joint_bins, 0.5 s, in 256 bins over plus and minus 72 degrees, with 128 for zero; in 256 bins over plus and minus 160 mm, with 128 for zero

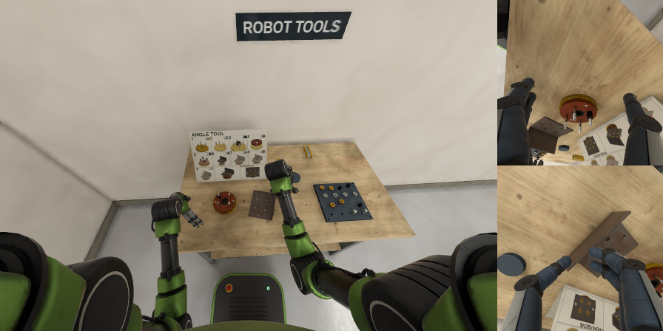R joints -16 8 109 -35 -100 -123, 516 -153 119, -3 4 -100, -61 79 5, 25, tips 0 -21 146, 12 20 147, -12 21 146. L joints 12 -17 129 -1 -70 -156, 427 262 97, 13 -22 -97, 86 50 0, 126, tips 0 75 145, 12 -74 147, -12 -74 147. Torso joints 667. Base. Head 0 52. Camera 108 1 846, 62 0 -78, 0 -100 0

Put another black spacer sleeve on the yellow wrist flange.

157 124 132 135 140 111 50 128 128 128 128 128 128 128 128 128 128 128 128 128 128 128 255 128 128 128 128 128 128 128 128 128 128 128 128 128 128 128
